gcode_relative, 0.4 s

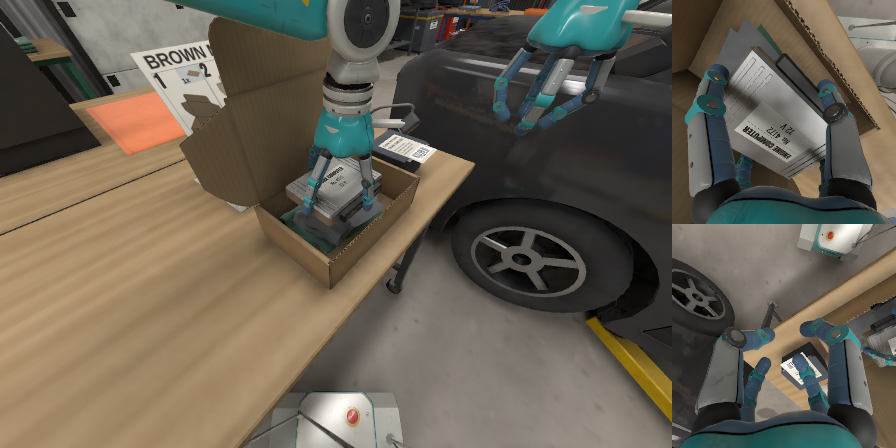R 474 -264 1016, 0 0 -100, 53 85 0, 33, tips 0 -23 123, 32 0 124, 0 23 123, -31 0 123. L 456 -9 911, 3 4 -100, -66 -75 -5, 108, tips 0 55 130, 76 0 121, 0 -66 125, -77 0 121. Base. Head 0 48. Camera 155 0 1148, 67 0 -74, 0 -100 0

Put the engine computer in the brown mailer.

T1 G91 G1 X0.0 Y0.0 Z0.0 A0.0 B0.0 C0.0 S32.7
T2 G91 G1 X8.7 Y-2.3 Z-47.4 A0.0 B0.0 C0.0 S92.9
